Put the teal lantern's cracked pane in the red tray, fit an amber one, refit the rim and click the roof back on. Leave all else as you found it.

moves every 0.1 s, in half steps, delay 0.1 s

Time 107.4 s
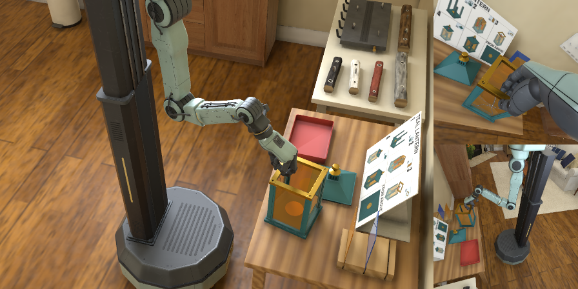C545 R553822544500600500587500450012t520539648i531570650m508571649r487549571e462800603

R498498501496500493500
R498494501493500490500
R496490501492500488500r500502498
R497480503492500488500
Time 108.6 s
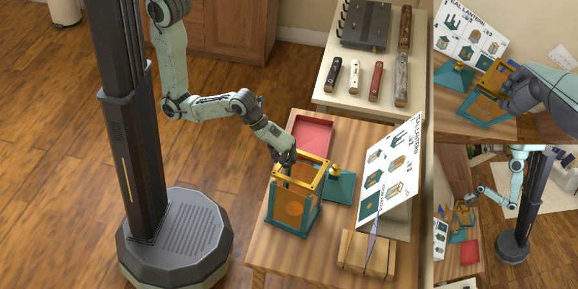C545 R553813544510599494586489451012t519540648i530571650m508571650r487552567e459800605

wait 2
R497482497
R488466489499498498500
R470470467502496499500
R448484444502494499500
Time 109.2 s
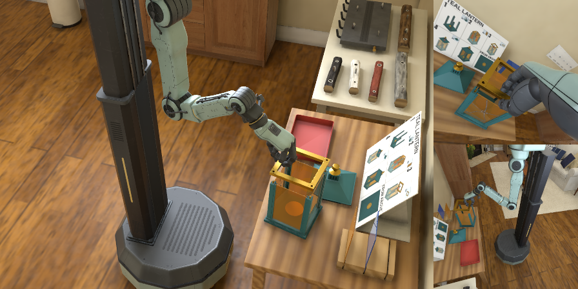C545 R551808543510599494587488452012t519540648i530571650m508571650r487552567e461800603

R436496429502492499500
R431502426502492501500
R431504426502492501500
R433506426502492499500
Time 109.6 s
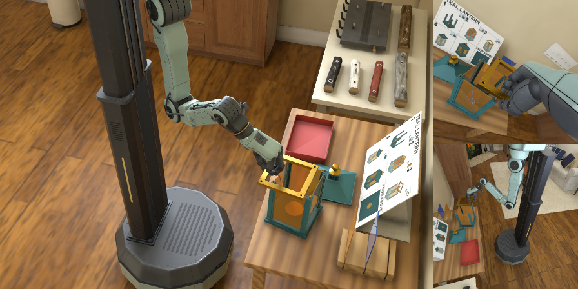C545 R538808529510599497589489456012t519540648i530571650m508571650r487552567e462800600

R433512428502494501500
R434520430501494502500
R442542438501494502500
R454564451501496502500
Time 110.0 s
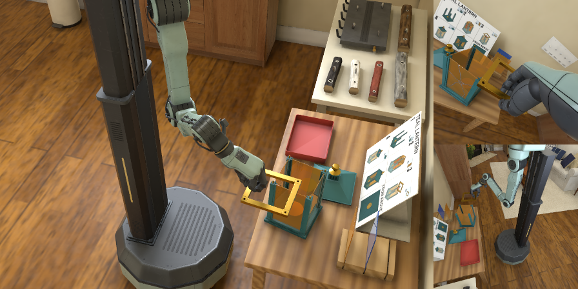C545 R524810513511599499592490461012t519540648i530571650m508571650r487552567e464799592

R473582470500498500500
R488594487
R495600497498500501500
R499600502t503524491i498484494m500488495
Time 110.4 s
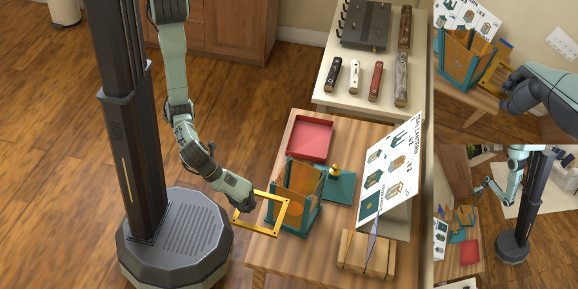C545 R517828506511599501593490463012t519540648i530571650m508571650r487552567e462799592

R501600502498500501500
R502600501
R501600504
R501600504
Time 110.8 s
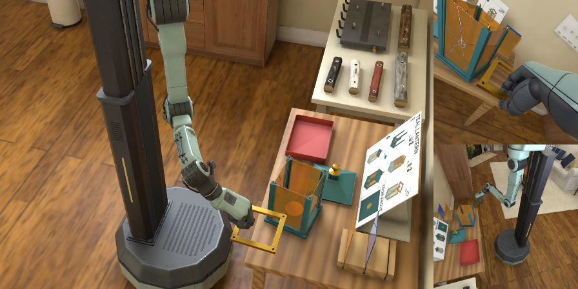C545 R516850506510599501593491464012t519540648i531570650m509572650r487552567e461800595

R501592502
R501578502
R501556502
R502536501
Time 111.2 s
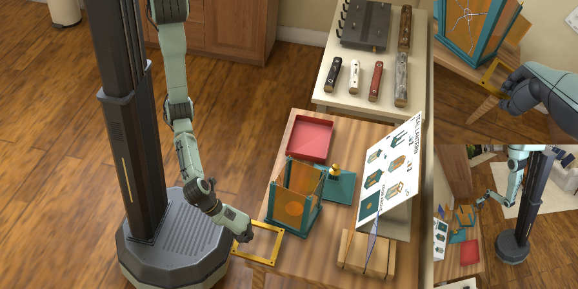C545 R516870506510599501593491464012t519540648i531570650m509572650r487552567e462799594

R502516501
hold
hold
Rt504524492i497484494
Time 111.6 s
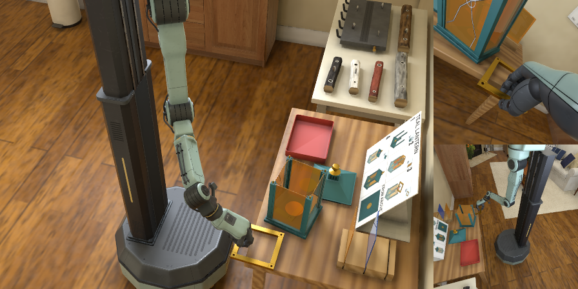C545 R517875506510599500593490464012t519540648i531570650m509571650r487552567e462799593

Rt503518494i498488495m499491496
R500502500t501506499i499496499m500497499
Rt500500499i500501500m500501500
Rt500500499
R498498501t500500499i500501500m500501500
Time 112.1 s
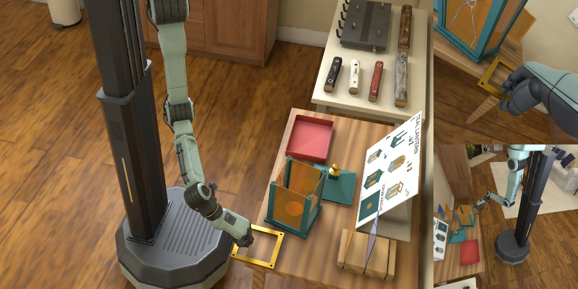C545 R517875506510599500593490464014t519538648i530571650m509572650r487552567e462799593

Ri500501500m500501500
R500498500t500498501i500503500m500503500
Rt500493501i500508500m500508500r500498504
Rt500490501i500509500m500509500r500497507
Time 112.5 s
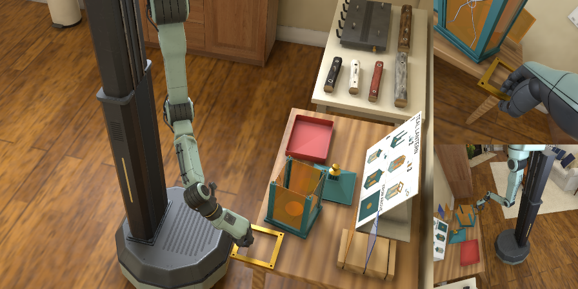C545 R516875506510599500593490464020t519536648i530574650m509575650r487552567e462799593

Rt500494501r500497508
Rt500499500m499502499r500499507
R500498500r500500505
R500490500r500500503e500490500
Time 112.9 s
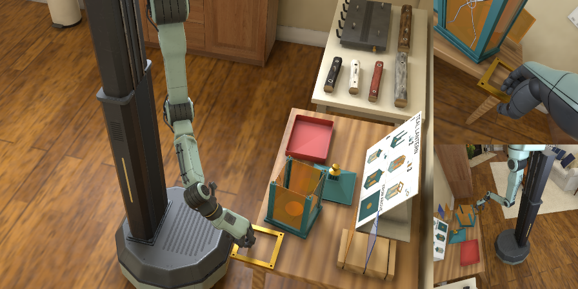C545 R516875506510599500593490464034t519529649i530582650m509583650r487549576e462799593

R500474500r500500502e500472500
R500458500e500460500
R500450500e501458502
R500450500e499460502
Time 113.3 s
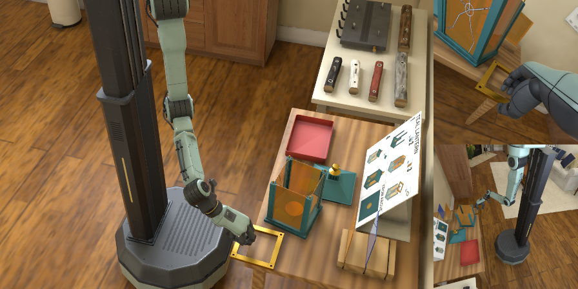C545 R516869506510599500593490464033t519530648i530582650m508583649r487549579e462794593

R500456500e500460500
R501468502e501460498
R500484500e501468496
hold
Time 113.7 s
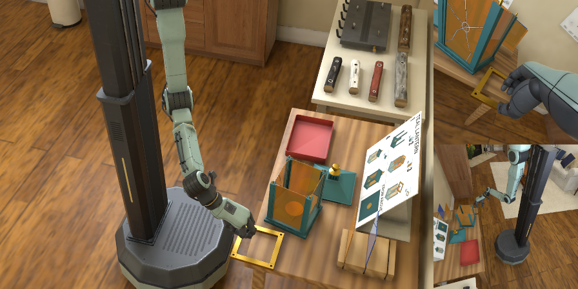C545 R516860506510599500593490464033t519530648i530582650m508583649r487549579e462784593

R500500500
hold
hold
R506478507501500502500i500498499
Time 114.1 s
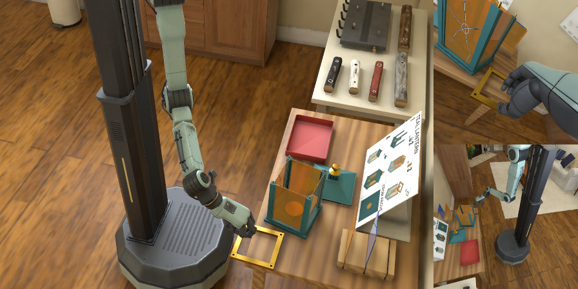C545 R516860506510599500593490463033t519530648i530582650m508583649r487549579e462784593

R513456515501502502500t500503500i500495499m500497500
R521432523499504502500t500504500i500496500m500496500
R528418531t500504500m500496500
R530408533501502502500t501505499i500499500r500500499
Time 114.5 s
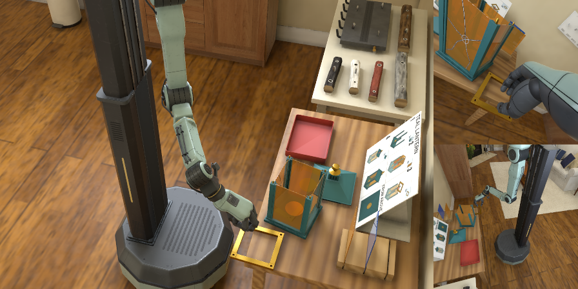C545 R519851509509600500592492462028t519532648i530578650m508580649r487549579e461784598

R532404532503504503500t500499500r500500501
R532402532t500501500i500499500r500499500
R532404532501502502500t500506499i500497499m500497499r500500498
R534404532501504502500t500499500i500501500m501500500r500499500
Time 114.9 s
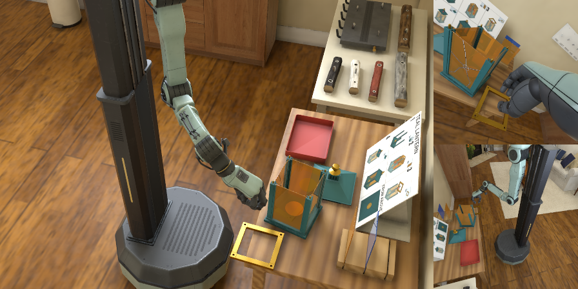C545 R526830516507600499591493460024t520535648i530577650m508578649r487548580e460784603

R537406535502504501500t500498501m500500501r500500501
R547420547503504503500m500501501
R556442557502504506500
R565476566501506504500
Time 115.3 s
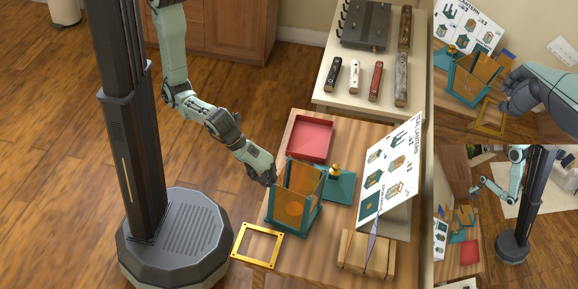C545 R536808526504600499590496456024t519534649i530578650m508578650r487548580e461784602

R568506570501506504500
R565528566501506504500
R557540559501506504500
R536544537
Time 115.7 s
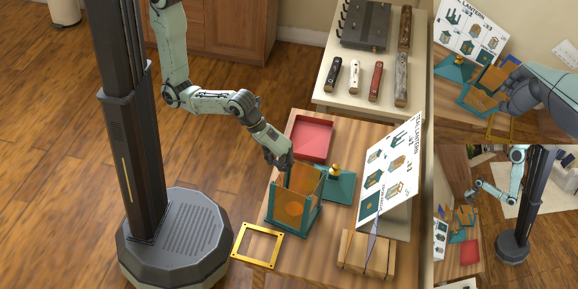C545 R550810541500600500588500452024t519535649i530578650m508578650r487548580e460784604

R515538514
R502522501
R498508501
hold
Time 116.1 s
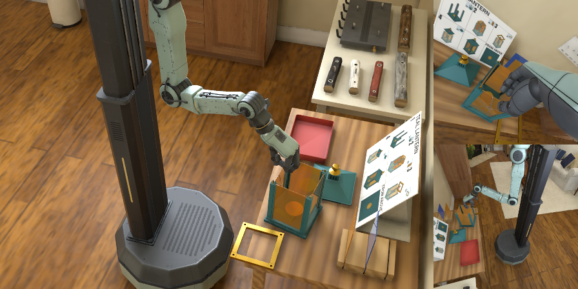C545 R554817544499600500587500451024t519535649i530578650m508578650r487548580e459784605

hold
hold
R498514501
R498530501
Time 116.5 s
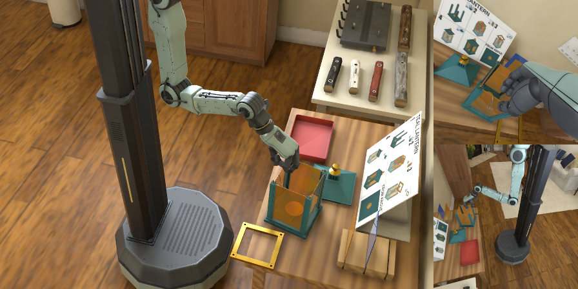C545 R553817545500600500587500451024t519535649i530578650m508578650r487548580e459784605

R498542501
R500544500499502498500t500503500m500498500
R500538500t500506500i500496501m500495500
R498528501500500500500t500506500m500495500
